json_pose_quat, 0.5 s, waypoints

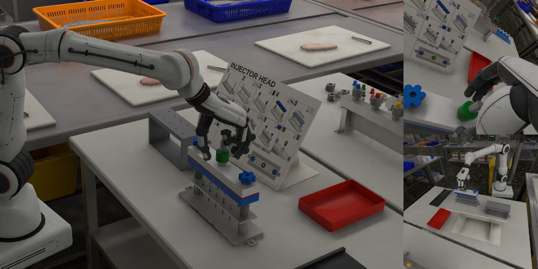R 477 -406 1054, 1 0 -100, 91 -42 1, 61, tips 21 26 176, 33 107 178, 9 107 178, -14 58 92, -31 56 82. Base. Camera -518 -1332 1811, 62 63 -46, 72 -69 4
{"arm": {"position": [0.477, -0.406, 1.054], "rotation": [0.003, 0.842, 0.539, 0.003], "gripper": 0.061, "thumb": [0.021, 0.026, 0.176], "index": [0.033, 0.107, 0.178], "middle": [0.009, 0.107, 0.178], "ring": [-0.014, 0.058, 0.092], "little": [-0.031, 0.056, 0.082]}, "base": [0.000, 0.000, 0.000]}

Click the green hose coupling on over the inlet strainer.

{"arm": {"position": [0.477, -0.405, 1.067], "gripper": 0.060, "index": [0.033, 0.108, 0.178], "ring": [-0.014, 0.057, 0.094], "little": [-0.030, 0.056, 0.084]}}
